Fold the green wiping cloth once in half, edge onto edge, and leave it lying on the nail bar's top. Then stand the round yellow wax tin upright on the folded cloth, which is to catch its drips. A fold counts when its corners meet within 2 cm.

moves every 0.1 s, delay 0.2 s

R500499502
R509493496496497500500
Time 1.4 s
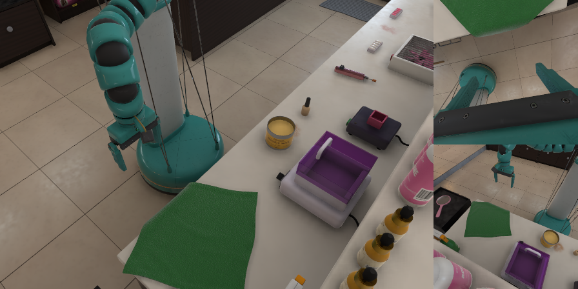C549 R450671385500600500435500424110e432613437

R523483486491493499500e507502496
R534477481488491498500
R538477480489489498500
R542483484492487499500
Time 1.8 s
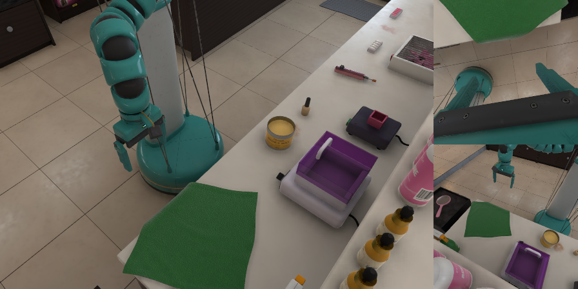C549 R456666381501600492440494421110e433613436

R546488488496486500500
R546490490499485500500
R544487489499486498500e544484493
R537483487498489493500e530482492
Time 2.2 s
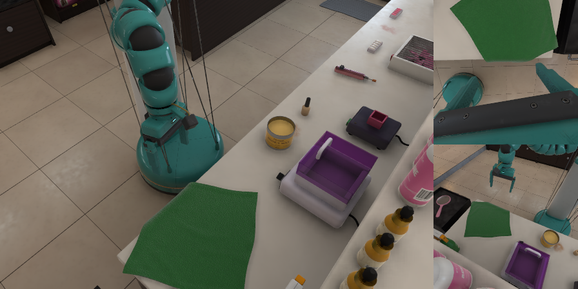C549 R474660374505599484456487411110e446611433

R529477485498492488500
R521474484499494485500
R520471483499495483500
R520471484499495483500
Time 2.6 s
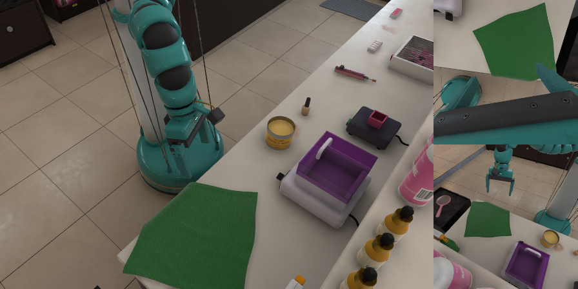C549 R489653368519597484469491405110e459604429

R521469484498495483500
R520470484498495483500
R520470484499495483500
R514477488499497487500
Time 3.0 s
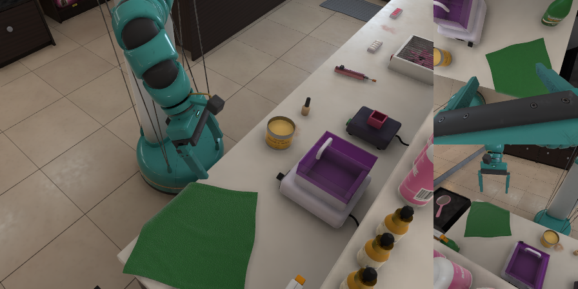C549 R498641360543589486475497403110e458596423

R506487495
hold
hold
hold
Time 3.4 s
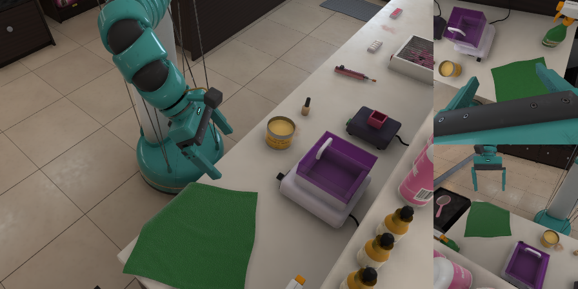C549 R503634356556582487478500402110e458590418

hold
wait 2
R499498503
hold
hold
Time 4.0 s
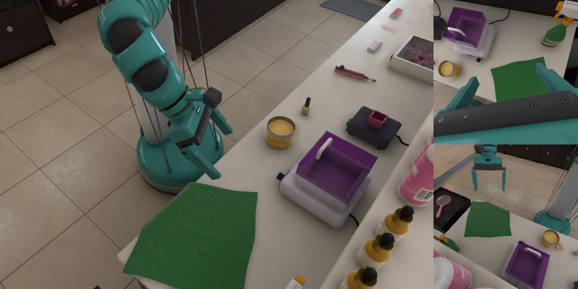C549 R503634356556582487478500403110e457590418

hold
R500499502
R500502502
R500506502e502504498
R500510502e502509498
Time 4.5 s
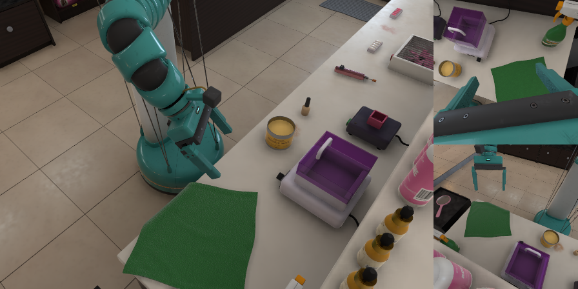C549 R503634356556582487478500403110e457590419

R500514502e501514498
R500518502e500518498
R500519502e500518498
R500516502e501515498
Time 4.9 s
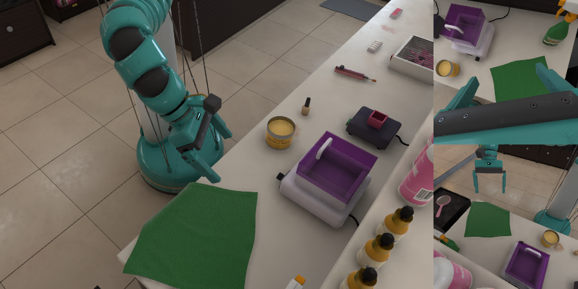C549 R503639356556582487478500402110e457594419

R500513502e501513498
R500511502e501513498
R500514502e501516498
R500519502e500519498
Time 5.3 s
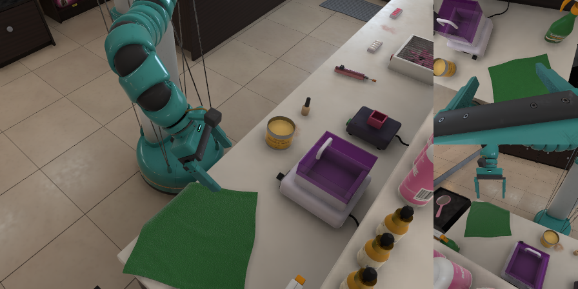C549 R503646356556582487478500403110e457601419

R500515502e500515498
R499511502e501512498
R499514502e501515498
R500516502e501517498
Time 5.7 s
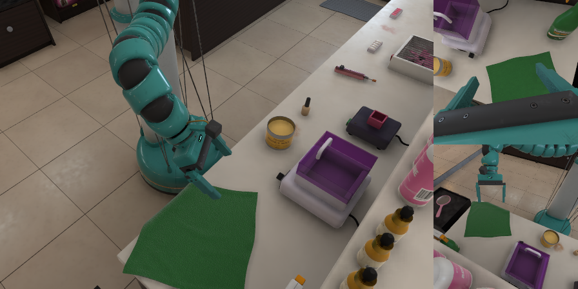C549 R503653356556582487478500402110e457609419

R500517501e501517497
R500517501e501517498
R500518502e500519498
R500516502e500517498
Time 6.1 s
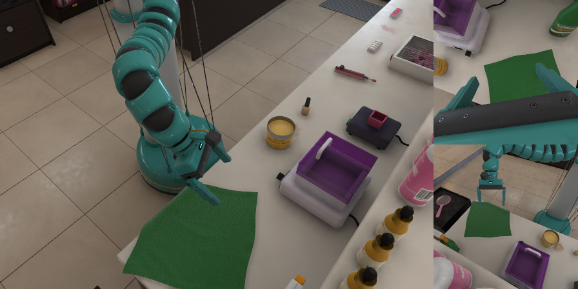C549 R503660356556582487478500402110e457616419

R499515502e500515498
R499512502e501513498
R500514502e501515498
R501515502e501516498
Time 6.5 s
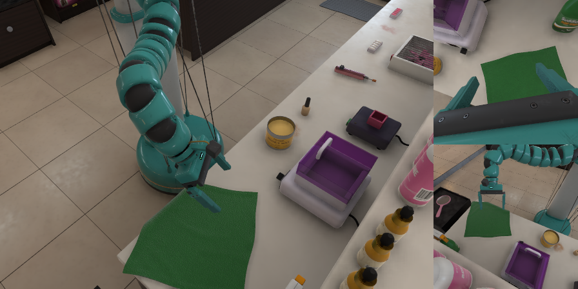C549 R503668356556582487478500402110e457623419

R500515502e501515498
R499513501e501514497
R500516501e501517498
R500519502e501520498
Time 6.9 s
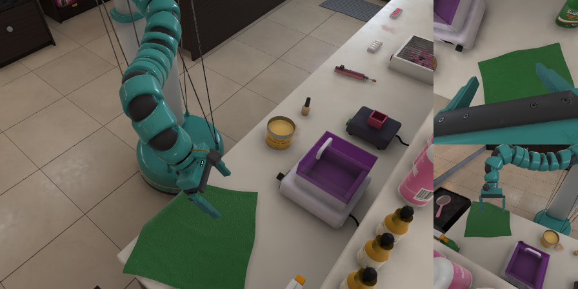C549 R503675356556582487478500403110e457630419

R500519502e500519498
R500513502e500514498
R500511502e501512498
R500512502e501513498
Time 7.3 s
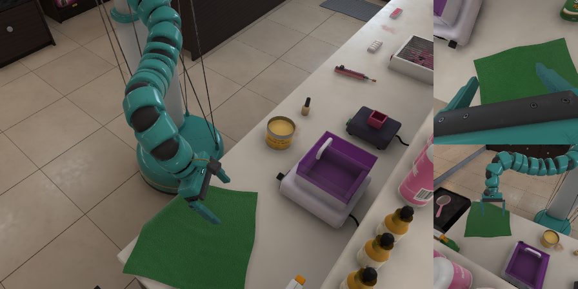C549 R503683356556582487478500402110e457638419

R500512501e501513498
R499514501e501515498
R500518502e501519498
R500518502e500519498
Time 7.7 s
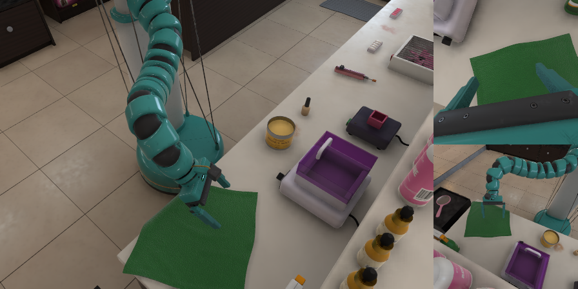C549 R503688356556582487478500403110e457643419

R500515502e500516498
R499512501e501513497
R500511501e501513498
R500509502e501512498
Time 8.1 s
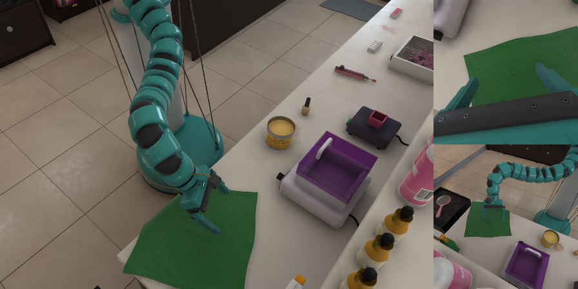C549 R503696356556582487478500402110e457651419

R500506502e501508498
Re502502499
hold
hold
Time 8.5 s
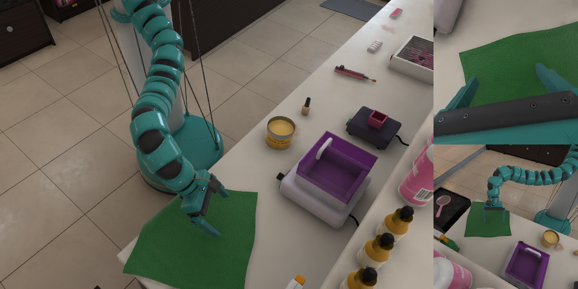C549 R503700356556582487478500402110e457656419

hold
R496507500
R493514498
R494517499
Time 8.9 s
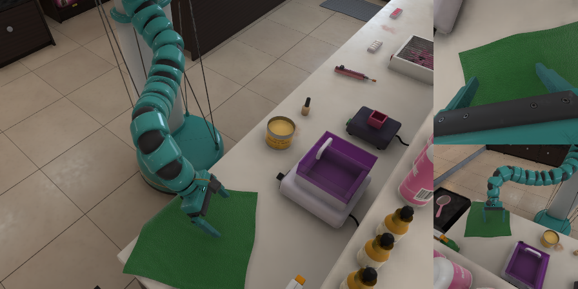C549 R503700356556582487478500403110e458656419

R498515501
R500508502
hold
hold
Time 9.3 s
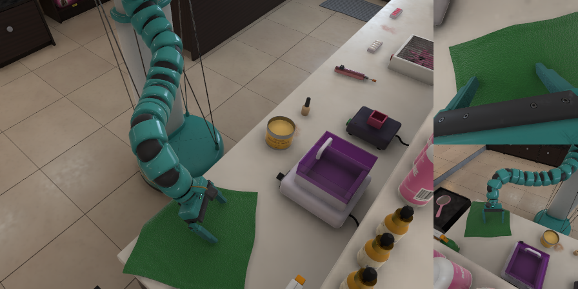C549 R501707355556582487478500402110e456659418

hold
hold
R500502501
R500504501
hold
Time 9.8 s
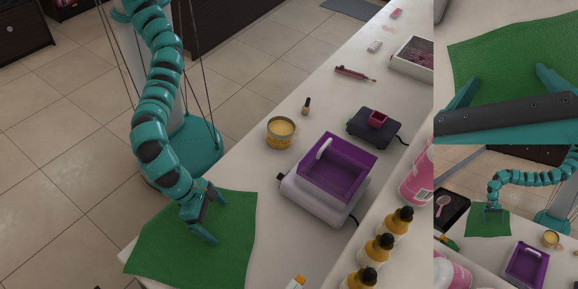C549 R501707355556582487478500402110e456660418

hold
R500503501500500500500
R503502498500502500500
R509501491500506500500
R514500486500511501500
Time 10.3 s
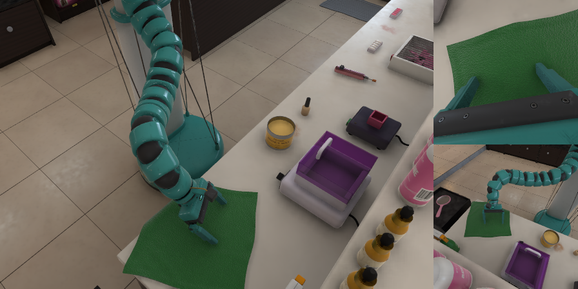C549 R501708355556582487478500402110e456660418

R516500485500513501500
R517500486500514500500
R516500485500515500500
R516500484500515500500
